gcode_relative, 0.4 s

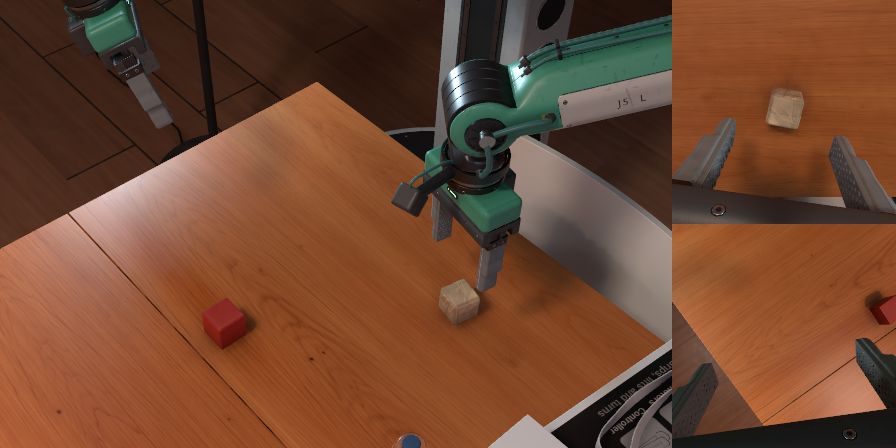R 590 89 212, -24 25 -94, 42 90 13, 110. L 426 431 103, 0 0 -100, -18 -98 0, 75. Camera 1025 932 952, -44 -53 -72, -76 64 -1

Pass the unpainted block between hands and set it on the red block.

T1 G91 G1 X-2.8 Y10.1 Z2.0 A2.2 B2.9 C-4.4 S110.0
T2 G91 G1 X0.4 Y-0.9 Z-19.9 A0.3 B-0.1 C-1.8 S75.0
